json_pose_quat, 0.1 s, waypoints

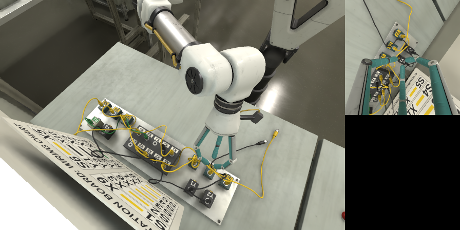R 626 -90 173, 37 16 -91, 93 -3 38, 22, tips 0 -22 199, 13 8 199, -13 8 200. Base. Camera 771 -139 688, -40 -22 -89, -46 89 -2
{"arm": {"position": [0.626, -0.090, 0.173], "rotation": [0.079, 0.690, 0.693, 0.193], "gripper": 0.022, "thumb": [0.000, -0.022, 0.199], "index": [0.013, 0.008, 0.199], "middle": [-0.013, 0.008, 0.200]}, "base": [0.000, 0.000, 0.000]}

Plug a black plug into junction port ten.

{"arm": {"position": [0.576, -0.052, 0.176], "rotation": [-0.038, 0.766, 0.631, 0.118], "index": [0.014, 0.008, 0.199]}}
